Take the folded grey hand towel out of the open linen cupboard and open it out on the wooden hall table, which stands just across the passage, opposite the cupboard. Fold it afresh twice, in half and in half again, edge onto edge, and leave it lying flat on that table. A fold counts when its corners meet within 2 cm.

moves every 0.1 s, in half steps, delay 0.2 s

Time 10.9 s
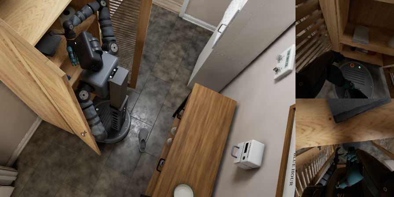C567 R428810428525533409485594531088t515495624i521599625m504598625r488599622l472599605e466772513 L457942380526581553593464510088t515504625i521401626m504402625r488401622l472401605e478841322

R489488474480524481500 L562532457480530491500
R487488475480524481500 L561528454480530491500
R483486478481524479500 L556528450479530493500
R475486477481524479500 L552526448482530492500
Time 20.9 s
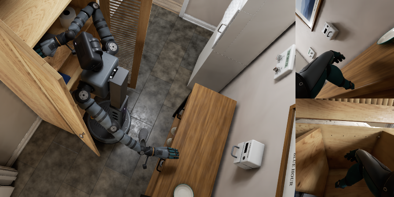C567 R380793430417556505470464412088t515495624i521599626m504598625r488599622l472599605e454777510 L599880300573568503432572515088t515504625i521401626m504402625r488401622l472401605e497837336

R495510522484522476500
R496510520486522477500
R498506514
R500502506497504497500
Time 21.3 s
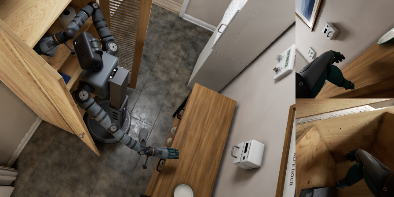C567 R380796434428568510452461422088t515495624i521599626m504598625r488599622l472599605e454776509 L599880300573568503432572515088t515504625i521401626m504402625r488401622l472401605e497837336

hold
hold
hold
hold
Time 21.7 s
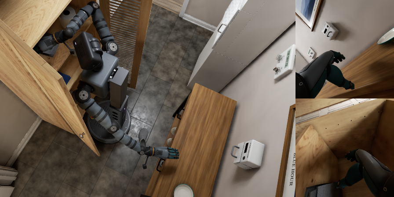C567 R380796436431571511447460425088t515495624i521599626m504598625r488599622l472599605e454776509 L599880300573568503432572515088t515504625i521401626m504402625r488401622l472401605e497837336

hold
hold
hold
R498506510494510489500e503490497
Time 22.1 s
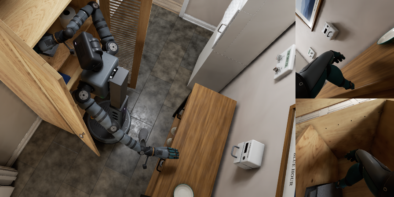C567 R380796436431571511447460425088t515495624i521599626m504598625r488599622l472599605e454776509 L599880300573568503432572515088t515504625i521401626m504402625r488401622l472401605e497837336

R498510521487520479500
R501510524486522477500
R503510523486522477500
R503510523484524476500
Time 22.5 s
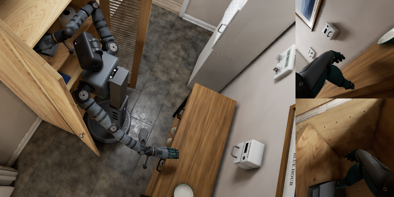C567 R380798438439578512437462433088t515495624i521599626m504598625r488599622l472599605e455774509 L599880300573568503432572515088t515504625i521401626m504402625r488401622l472401605e497837336

R504510521484524476500
R506510522486522477500
R508512523487522475500
R508512523487524475500
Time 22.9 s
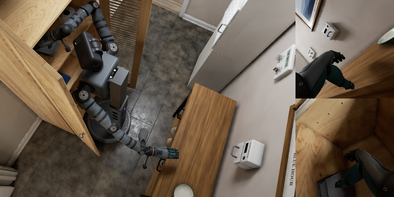C567 R382801443457590512420468450088t515495624i521599626m504598625r488599622l472599605e455773508 L599880300573568503432572515088t515504625i521401626m504402625r488401622l472401605e497837336

R509512521486524477500
R511512520486522477500e503492497
R511512520487522475500
R512510523487522475500
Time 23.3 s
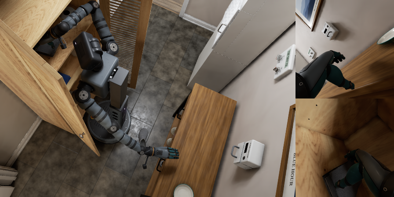C567 R385804448479597506406481470088t515495624i521599626m504598625r488599622l472599605e455772508 L599880300573568503432572515088t515504625i521401626m504402625r488401622l472401605e497837336

R511510520487520475500
R508508512492512484500
hold
hold
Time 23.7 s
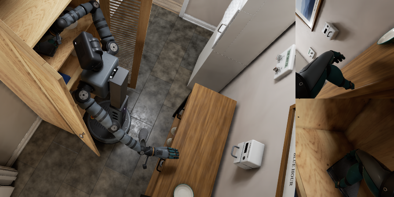C567 R388806451496600499401496485088t515495624i521599626m504598625r488599622l472599605e455772508 L599880300573568503432572515088t515504625i521401626m504402625r488401622l472401605e498836337

hold
R491506505
R485512509
R483516510500502500500
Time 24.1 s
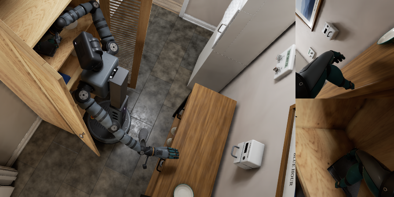C567 R388806451496600499401496485088t515495624i521599626m504598625r488599622l472599605e455772508 L599880300573568503432572515088t515504625i521401626m504402625r488401622l472401605e498836337

R483516510
R485516509
R490514509501500498500
R493512506
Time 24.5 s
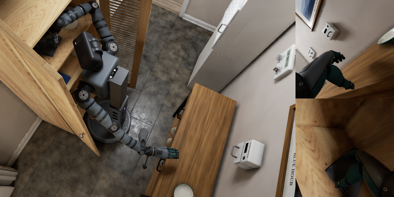C567 R385809453496600500401496486088t515495624i521599626m504598625r488599622l472599605e453774508 L599880300573568503432572515088t515504625i521401626m504402625r488401622l472401605e498836337

R495510502
R497508501
R500506500
R502504501
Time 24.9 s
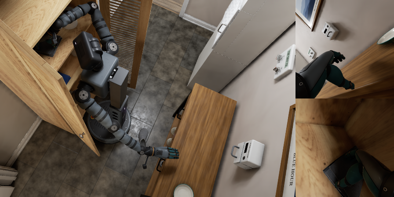C567 R383812454497600500401497486088t515495624i521599626m504598625r488599622l472599605e452775508 L599880300573568503432572515088t515504625i521401626m504402625r488401622l472401605e498836337

hold
hold
Rt500503500i500498500m500497500r500498500
Rt500505500i500495500m500495500r500495500l500498501
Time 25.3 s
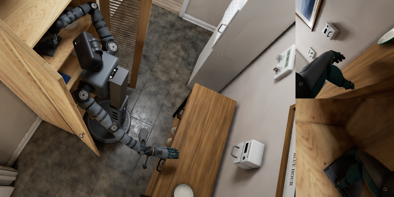C567 R384812454496600500401496486089t515495624i521599626m504599625r488599622l472599605e453776509 L599880300573568503432572515088t515504625i521401626m504402625r488401622l472401605e498836337

hold
R499502502t500503500i500499500m500499500r500494500l500495502
Rt500508500i500496500m500497500r500495500l501493503
Rt500504500i500496500m500495500l500498501
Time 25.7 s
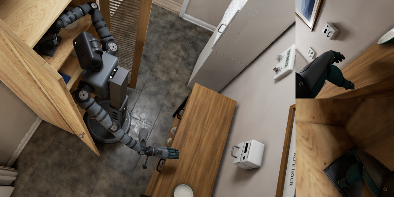C567 R384813454496600500401496486079t515500624i521594626m504595625r488594622l472597606e453776509 L599880300573568503432572515088t515504625i521401626m504402625r488401622l472401605e498836337

Rt500504500r500497500l500497501
Rt500499500i500501500m500499500l500497501
Rt500507500i500497500m500499500r500497500l500495501
Rt500514500i500493500m500497500r500497500l500497501
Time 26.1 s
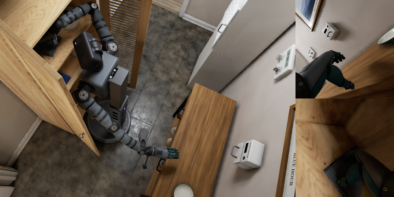C567 R384813454496600500401496486071t515505625i521591625m504591625r488589622l472592608e453776509 L599880300573568503432572515088t515504625i521401626m504402625r488401622l472401605e498836337

Rt501519499i500490500m500495500
Rt501516498i500490500m500493500r500496500l500497500
Rt501514498i500490500m500491500r500493500l500493500
Rt500511498i500490499m500490499r500491500l500491500
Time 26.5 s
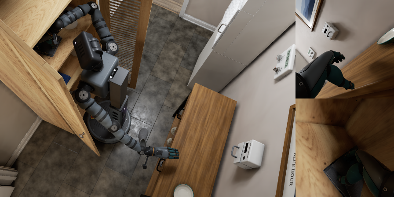C567 R384813454496600500401496486052t516519624i521584626m504589625r488586622l472589609e453776509 L599880300573568503432572515088t515504625i521401626m504402625r488401622l472401605e498836337

Rt500509498i500491499m500490499r500491500l500492500
Rt500508498i500491498m500491499r500492500l500492500
Rt500507499i500493499m500493500r500493500l500493500
Rt500506499i500494499m500494500r500494500l500494500
